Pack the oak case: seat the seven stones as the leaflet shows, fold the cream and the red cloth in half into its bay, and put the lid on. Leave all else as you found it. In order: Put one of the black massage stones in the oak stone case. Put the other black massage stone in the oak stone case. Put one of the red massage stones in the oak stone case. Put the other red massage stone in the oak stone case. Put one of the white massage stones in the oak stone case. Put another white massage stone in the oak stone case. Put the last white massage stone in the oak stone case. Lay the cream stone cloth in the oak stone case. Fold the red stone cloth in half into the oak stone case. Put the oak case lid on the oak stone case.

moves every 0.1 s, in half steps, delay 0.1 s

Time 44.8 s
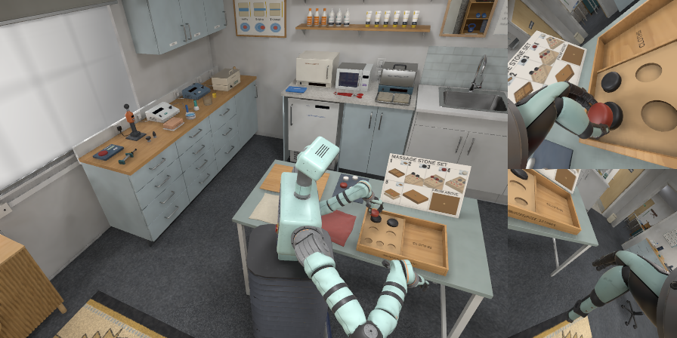C534 R634773426500600500597500526081t513490603i518589604m503590605e561730361 L649798561500600500402500479037t513487604i518437605m503437605e560790563

L540498410501504498500e556482493
L541498409498504499500e561478493
L536504413498504499500e557476496
L524524439e537484506
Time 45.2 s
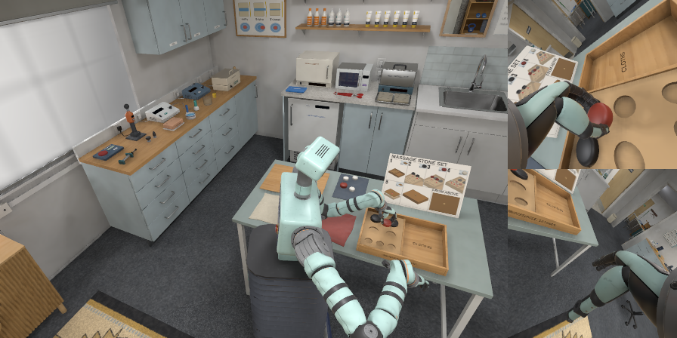C534 R634773426500600500597500526081t513490603i518589604m503590605e561730361 L658798541500600500402500481037t513487604i518437605m503437605e570788559

L511542468e516492514
L501532487
hold
hold
